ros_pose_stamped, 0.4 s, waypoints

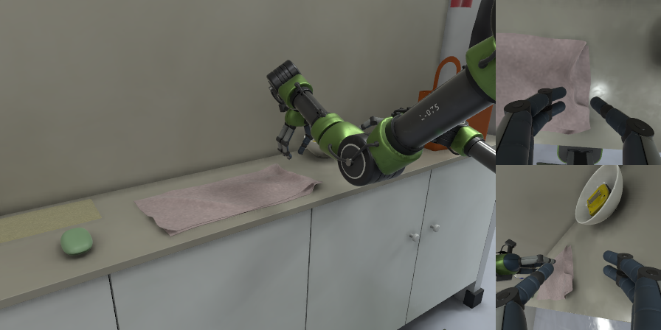R 638 -113 111, 74 52 -42, 0 -63 -78, 70, tips 0 -44 145, 12 43 147, -12 43 147. L 716 99 90, 17 0 -98, 0 -100 0, 34, tips 0 26 146, 12 -25 147, -12 -25 147. Camera -109 766 436, 80 -49 -35, -53 -85 -1
right_pose: {position: {x: 0.6377, y: -0.1126, z: 0.1115}, orientation: {x: -0.825, y: 0.175, z: -0.367, w: 0.392}}
right_gripper: {position: 0.0699}
right_thumb: {thumb_x: 0.0000, thumb_y: -0.0440, thumb_z: 0.1451}
right_index: {index_x: 0.0115, index_y: 0.0430, index_z: 0.1467}
right_middle: {middle_x: -0.0115, middle_y: 0.0430, middle_z: 0.1467}
left_pose: {position: {x: 0.7164, y: 0.0991, z: 0.0900}, orientation: {x: -0.996, y: -0.001, z: -0.087, w: 0.002}}
left_gripper: {position: 0.0341}
left_thumb: {thumb_x: 0.0000, thumb_y: 0.0258, thumb_z: 0.1456}
left_index: {index_x: 0.0115, index_y: -0.0253, index_z: 0.1465}
left_middle: {middle_x: -0.0115, middle_y: -0.0255, middle_z: 0.1467}

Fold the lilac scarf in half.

right_gripper: {position: 0.0698}
right_thumb: {thumb_x: 0.0000, thumb_y: -0.0438, thumb_z: 0.1451}
right_index: {index_x: 0.0115, index_y: 0.0435, index_z: 0.1467}
right_middle: {middle_x: -0.0115, middle_y: 0.0428, middle_z: 0.1468}
left_pose: {position: {x: 0.7149, y: 0.0972, z: 0.0207}, orientation: {x: -0.997, y: 0.002, z: -0.071, w: 0.027}}
left_gripper: {position: 0.0342}
left_thumb: {thumb_x: 0.0000, thumb_y: 0.0261, thumb_z: 0.1457}
left_index: {index_x: 0.0115, index_y: -0.0248, index_z: 0.1462}
left_middle: {middle_x: -0.0115, middle_y: -0.0252, middle_z: 0.1466}
